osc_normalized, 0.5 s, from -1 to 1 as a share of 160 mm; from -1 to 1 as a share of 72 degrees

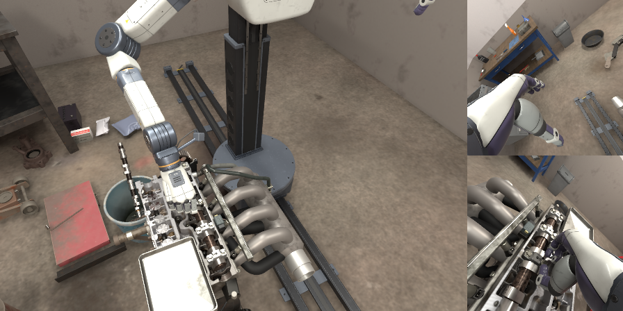R 433 -477 741, -1 0 -100, 100 2 -1, 7, tips 17 31 106, 18 63 108, 7 43 74, -10 40 65, -21 38 59. L 625 -13 1258, 0 0 -100, -100 0 0, 96, tips 15 12 123, 21 -106 124, 4 -106 125, -13 -107 122, -28 -104 102. Base. Camera 920 -563 1474, -61 29 -74, 44 90 -1

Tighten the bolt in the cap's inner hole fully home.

[0.005, -0.008, 0.001, -0.003, 0.000, 0.429, 0.85, 0.000, 0.000, 0.000, 0.000, 0.000, 0.000, 0.000, 0.000, 0.000, 0.000, 0.000, 0.000, 0.000, 0.000, 0.000, 0.000, 0.000, 0.000, 0.000, 0.000, 0.000, -1.00, 0.000, 0.000, 0.000, 0.000, 0.000, 0.000, 0.000, 0.000, 0.000, 0.000, 0.000, 0.000, 0.000, 0.000, 0.000, 0.000, 0.000, 0.000]
